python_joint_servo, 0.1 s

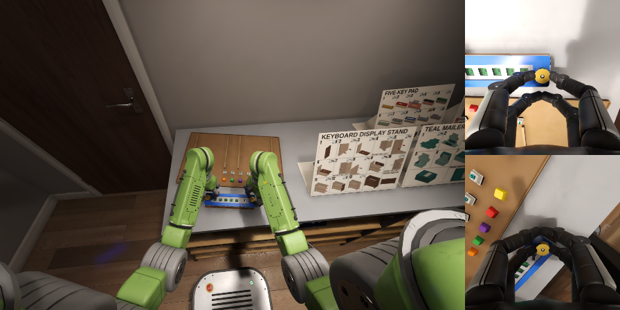R joints -10 -28 62 72 130 135 -69, 426 -138 53, 0 1 -100, -88 -48 0, 0, tips 18 -9 143, 18 4 142, -18 18 146, -18 -17 146. L joints -19 -6 39 77 124 143 43, 463 66 52, 0 0 -100, 17 99 0, 17, tips 18 16 146, 18 -17 146, -18 -6 142, -18 5 141. Torso joints 735. Base. Head -6 52. Camera 108 -8 775, 61 -6 -79, -10 -100 0
right.servo_j([-0.167, -0.489, 1.086, 1.259, 2.272, 2.351, -1.210])
right.gripper.move(0.000)
right.move_thumb(0.018, -0.009, 0.143)
right.move_index(0.018, 0.004, 0.142)
right.move_middle(-0.018, 0.018, 0.146)
right.move_ring(-0.018, -0.017, 0.146)
left.servo_j([-0.331, -0.106, 0.681, 1.350, 2.166, 2.488, 0.758])
left.gripper.move(0.017)
left.move_thumb(0.018, 0.016, 0.146)
left.move_index(0.018, -0.017, 0.146)
left.move_middle(-0.018, -0.006, 0.142)
left.move_ring(-0.018, 0.005, 0.141)
torso.move(0.735)
base.move(0.000, 0.000, 0.000)
head.move(-0.096, 0.909)

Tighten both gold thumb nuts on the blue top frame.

right.servo_j([-0.172, -0.479, 1.014, 1.347, 2.223, 2.407, -0.766])
right.move_thumb(0.018, 0.005, 0.135)
right.move_index(0.018, -0.016, 0.129)
right.move_middle(-0.018, -0.015, 0.128)
right.move_ring(-0.018, 0.016, 0.128)
left.servo_j([-0.351, -0.146, 0.757, 1.298, 2.192, 2.454, 0.323])
left.gripper.move(0.003)
left.move_thumb(0.018, -0.005, 0.136)
left.move_index(0.018, 0.014, 0.131)
left.move_middle(-0.018, 0.012, 0.132)
left.move_ring(-0.018, -0.013, 0.132)
head.move(-0.097, 0.908)
